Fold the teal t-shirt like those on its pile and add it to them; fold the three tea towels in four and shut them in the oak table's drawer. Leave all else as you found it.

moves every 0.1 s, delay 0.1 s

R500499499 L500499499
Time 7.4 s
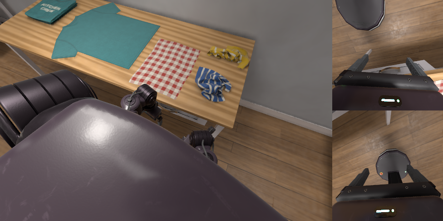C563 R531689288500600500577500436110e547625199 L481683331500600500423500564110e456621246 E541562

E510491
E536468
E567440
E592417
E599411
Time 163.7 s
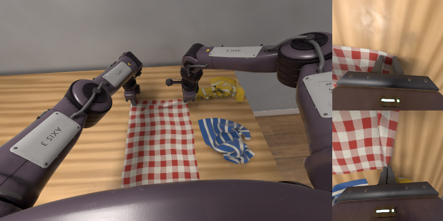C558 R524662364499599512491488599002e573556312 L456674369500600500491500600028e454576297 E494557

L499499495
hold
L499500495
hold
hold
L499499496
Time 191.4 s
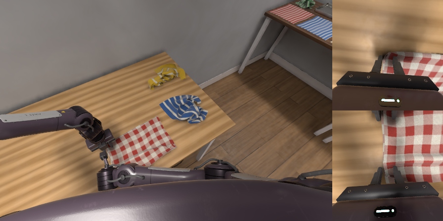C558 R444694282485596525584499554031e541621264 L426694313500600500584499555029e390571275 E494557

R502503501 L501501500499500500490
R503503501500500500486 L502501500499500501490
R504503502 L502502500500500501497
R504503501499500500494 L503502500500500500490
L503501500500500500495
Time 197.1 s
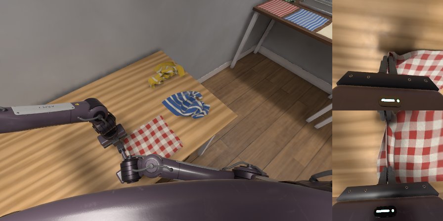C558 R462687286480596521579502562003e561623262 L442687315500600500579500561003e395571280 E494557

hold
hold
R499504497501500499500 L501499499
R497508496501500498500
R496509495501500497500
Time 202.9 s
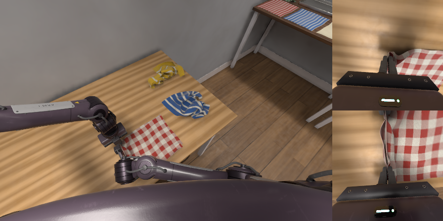C558 R464687286491597523579493561003e556623262 L442686315500600500579500561003e395570280 E494557

R501498500500500501500
hold
hold
hold
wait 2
R502499500
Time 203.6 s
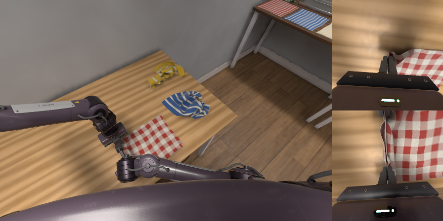C558 R464687287489597523579495561003e558624261 L443685316500600500579500561003e396570280 E494557

hold
hold
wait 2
Re497499503
hold
R501498500e498499504 L501498499
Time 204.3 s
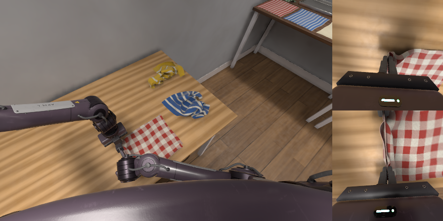C558 R464686287489597523579495561003e558623261 L443686316500600500579500561003e396570280 E494557

R503496501500500501500 L503496501
R505492503499500503500 L506492503
R508487504499500504500 L510488506
R511483506499499505500 L513484508501500500500
R513481508499499506500 L515482511
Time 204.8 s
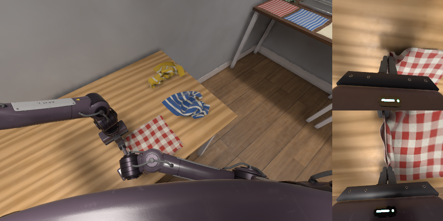C558 R467682289485596522579499561003e563624259 L445682318500600500579500561003e397569282 E494557

R514480510499500506500 L517481512
R515480512498500506500 L517481512499500501500
R517480512497499505500 L518480513499500502500
R518481512497499504500 L519481513499500502500
R518482513498499504500 L519482514499500502500
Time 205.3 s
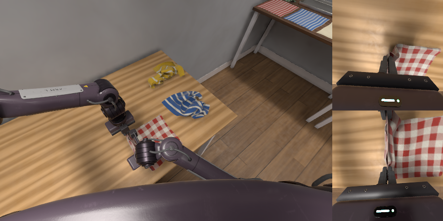C558 R475671295474595517578510562003e565626244 L454671325499600499579502561003e404565288 E494557

R518485514498499503500 L519485513499500502500
R519490514497500503500 L519489514499500502500
R519497513497500503500 L520495515
R520504513498500503500 L520503514
R520509513498500503500 L520509514
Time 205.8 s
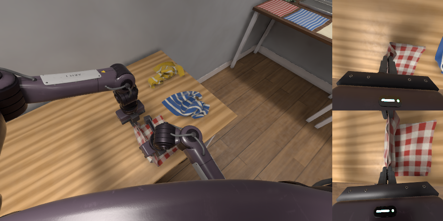C558 R485666303467594512576519563003e551626230 L465666334496600497579505561003e417565295 E494557

R519512513498499503500 L520512514
R519514513498499502500 L519515514
R518515513499500502500 L518516514
R517516513 L518515513
R518516512500500500500 L518516512
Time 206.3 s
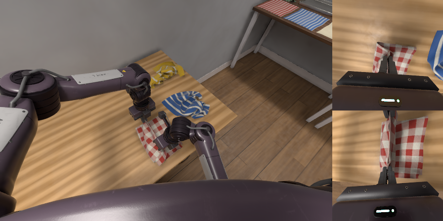C558 R495674311462592508574525562003e548626232 L475674342496600497579505561003e433571299 E494557

R517517511 L517517512
R515518511 L515518511
R513519509 L514519510501500499500
R512519508 L512519509502500498500
R510518507 L509518507503500497500
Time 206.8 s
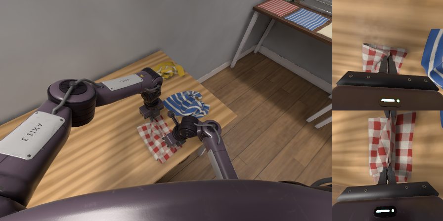C558 R502683317463592508574525563003e555626236 L483684348496600497579504561003e448577298 E494557

R507515505 L506515505
R504510502 L504510502
R502505500 L503504500501500499500
R501501500 L500500499
hold
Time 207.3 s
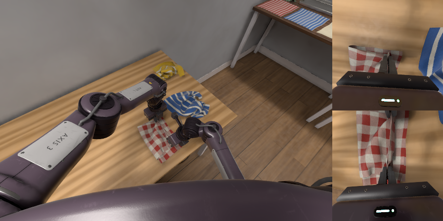C558 R506691320463592508574525562003e559627239 L486691352500600500579500561003e459583294 E494557

L498499498501500500500
hold
hold
hold
hold
R499499498 L497497497
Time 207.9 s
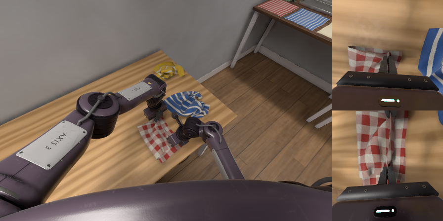C558 R506691320463592508574524562003e559627239 L486691352500600501579500561003e459583294 E494557

R498499498
L497498497
hold
hold
R500500499500500500509 L500499498500500500509
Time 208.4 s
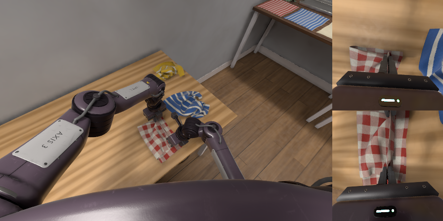C558 R505690320463592508574524562003e560627239 L486691352500600501579500561003e456582295 E494557

R501500500501501498500 L500500498502500499500
R502499501503501496521 L500499498504500498521
R502499502504501495500 L502498501505499497500
R504499503504501494500 L505499502505500497500
R508500504504501494500 L508499504505500498500
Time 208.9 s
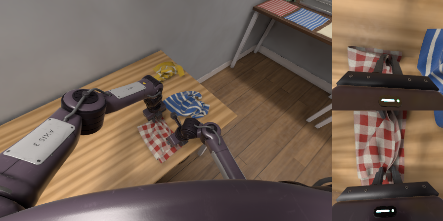C558 R506690321467594512576519562024e563626239 L487691352502600505579495562024e450582296 E494557

R510500505504501495500 L510499505505500498500
R511500507504501496500 L511500506505500497500
R511500508504501496500 L511500507505500497500
R510500508503500497500 L510500507
R510498508 L510498507
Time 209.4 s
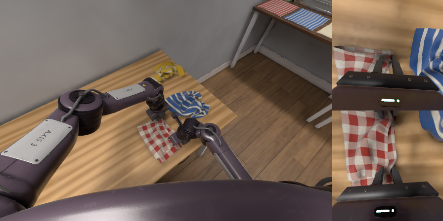C558 R512691325477595520578506562024e571625241 L493691357507599515578485561024e451583295 E494557

R511492507 L510492506
R509486506 L509485505
R505478504 L505476504
R502471502 L502470502
R500467500 L500467500
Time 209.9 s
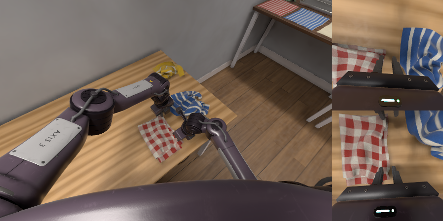C558 R517683329477595520578505562024e565626240 L497684360507599515578485561024e453578297 E494557

R500467499 L499467498e487479508
R500473499 L499472498
R500482499 L499480498
R500491499 L500490498
hold
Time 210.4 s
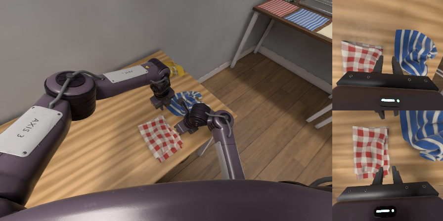C558 R517670329477595520578505562024e552626239 L498670361507599515578485561024e447571300 E494557

hold
R499499499
L499499498
hold
B501498501
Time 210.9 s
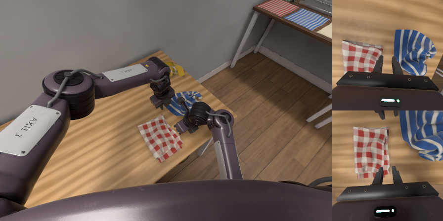C558 R517670329477595520578505562024e550626239 L498670360507599515578485561024e447570300 E494557

B505490505
B511480510
B518470515
B523462519
B526455522
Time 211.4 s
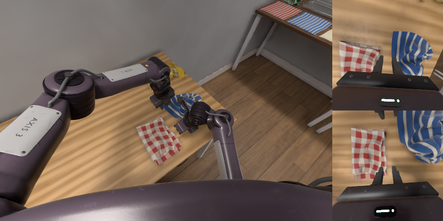C558 R518669330478595521578505562024e552626241 L498669362507599516578485560024e449571301 E494557

B529449525
B531446527
B532446528
B532447527
B530450525
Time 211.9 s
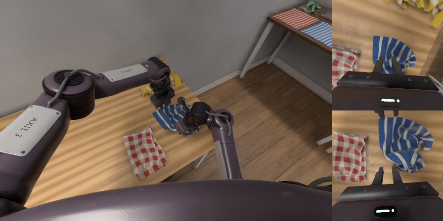C558 R517670329477595520578505562024e550626240 L497670361507599515578485561024e447570300 E494557

B527455523
B523461520
B517469516
B512479511
B506489506
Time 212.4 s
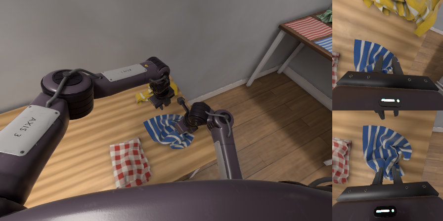C558 R516670328477595520578506562024e549626238 L497670360507599515578485561024e445570299 E494557

hold
hold
hold
hold
hold
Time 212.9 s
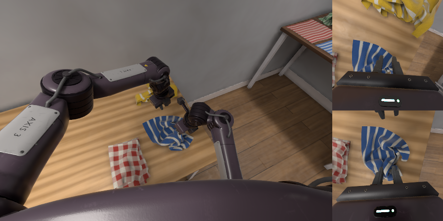C558 R517669329478595520578505562024e551626239 L498670361507599515578485561024e447570300 E494557

hold
hold
hold
hold
R500499500 L497499498500498500500
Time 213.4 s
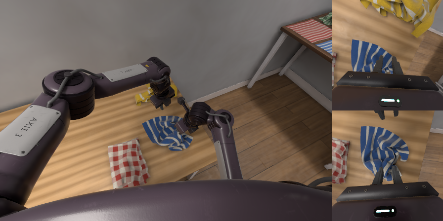C558 R517670329477595520578505562024e550626239 L498670360507599515578485561024e447570300 E494557

R501500502500500499500 L496499498499496500500
R502500504499501498500 L492500496498493500500
R503500506499502498503 L489500495497490500500
R503501507499502497500 L486500494497487500500
R504502507499501497504 L485500494496485501500
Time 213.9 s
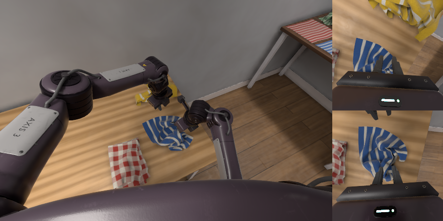C558 R518670332480596519580504560024e550626243 L494670359505599513569487571024e444571299 E494557

R505502507499502497500 L485501493496484501500
R505502507499502496506 L487501493496485500503
R505502507499502496500 L486501493496485500500
R504503507499502497500 L486501493496484501500
R504503506499502497500 L486502493496484501500
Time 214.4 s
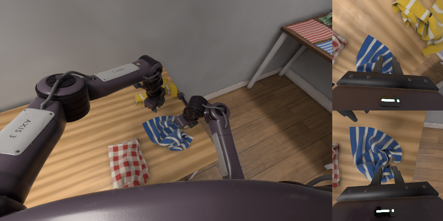C558 R521671336487598518582500558030e552626247 L487671357502600507548493587025e442573299 E494557

R503503506499502497500 L487502493496485500500
R503503505498501497500 L487502493497485500500
R503503505498501498503 L488503493498484500500
R502504505498501498500 L489504492499484500500
R503505504497501498500 L489506492500485500500
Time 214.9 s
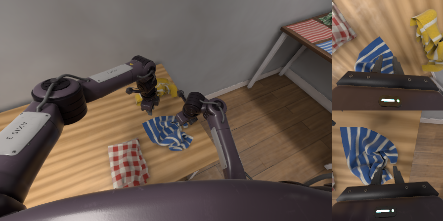C558 R523674340493599515583498555030e554625253 L479673353500600500516500599027e438576297 E494557

R503505504497501499500 L490507492500485500500
R503505504497501499500 L491509492500484500500
R503505504497502498500 L491510491500484500500
R503506503497502498500 L492511491500484500500
R503507503497501499500 L492513491500484500500
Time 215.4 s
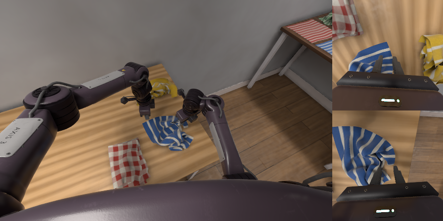C558 R525678343496600508585499553033e554624259 L474678349500600500486500599027e432581295 E494557

R502508503497501499500 L492513491500485500500
R502506503498501499500 L493512491500486500500
R502505501498501499500 L495510492500488500500
R501504500 L496507494500492500500
R500502500499500500500 L498504496500495500500
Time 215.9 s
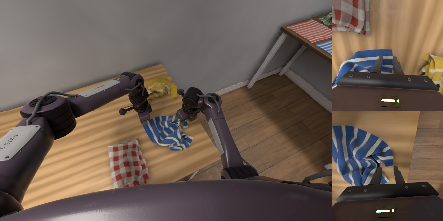C558 R526682344498600504586499552033e554623262 L471685346500600500462500592027e430585292 E494557

hold
L500500499
hold
hold
hold
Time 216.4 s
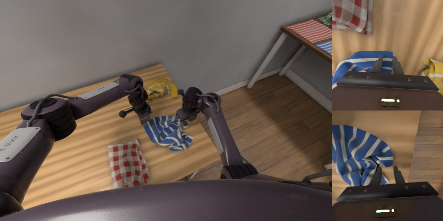C558 R526682345498600503586500552033e554623263 L471686345500600500458500591027e429586292 E494557

hold
L500499499
hold
L501499499
hold
L500499499
hold
R500502499 L499501498
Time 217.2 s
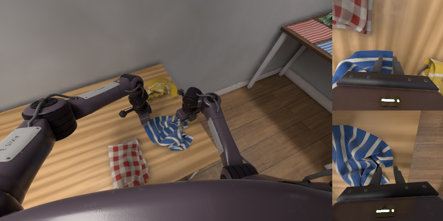C558 R526682345498600503586500552033e554623263 L471686345500600500458500591027e430586292 E494557

R500508499500499499500 L499505498
R501514500499498499500 L499510497
R502519500498497499500 L500513497500499500500
R501519500 L501513497
R501516499499498499500 L500510496
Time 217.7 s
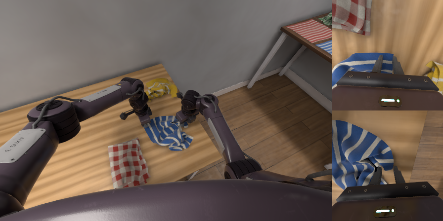C558 R526691345500600500584500554033e559621267 L471692345500600500457500590027e432588291 E494557

R501510499 L499506497
R501503499500499500497
R500500498500500500508
L500499498
hold
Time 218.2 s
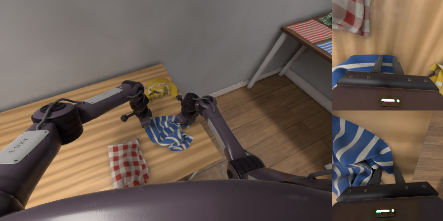C558 R527694345501600500583499556030e560621268 L471694345500600500457500590027e433589291 E494557

R499499499
hold
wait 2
R500500499
R500501499 L500500499
R500502499 L500501499
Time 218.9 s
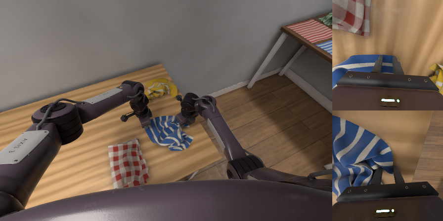C558 R526694345501600500583500556031e560621268 L471694344500600500457500590027e433589291 E494557

R500503499 L500501498
R500503499
R500503498 L499500498
L499502499
R500502499500500500500
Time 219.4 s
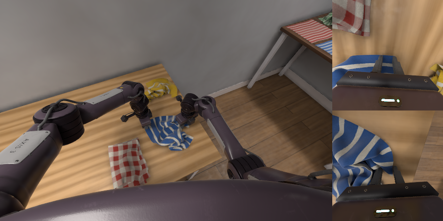C558 R526695346500600500583500556031e560621269 L471695345500600500457500590027e434589291 E494557

R500502499500500500495 L500502499500500500496
hold
hold
hold
R501501499 L499501498
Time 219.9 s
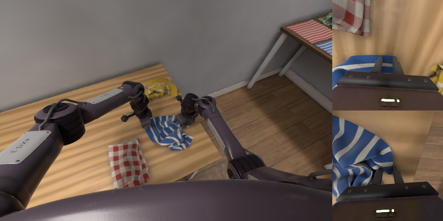C558 R526695346500600500583500556026e560621269 L471695345500600500457500590023e434589291 E494557

L499501498
R501501498500500499496 L499501498500500500496
hold
R501501498500500500495 L500501497500500500495
hold
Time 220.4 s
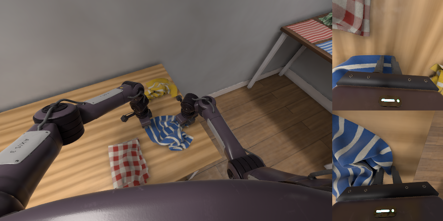C558 R526695346500600500583500556022e560621269 L471695345500600500457500590020e434589291 E494557

R500502499500500499495 L500502496500500500496
hold
R501502498500500500497 L500501496500500500497
L501502496
R501502498500500499497 L500502497500500500497
